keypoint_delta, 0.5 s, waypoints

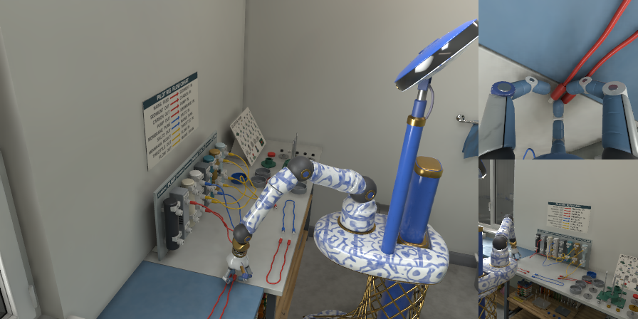R 8 1150 1296, -11 99 14, -97 -13 21, 28, tips 0 -22 132, 19 11 132, -19 11 133. Base. Camera 1158, 1 43 90, 100 -2 0

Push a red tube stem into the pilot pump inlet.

R499506491483498522491494510t500500500i501500500m500500500 B500500500
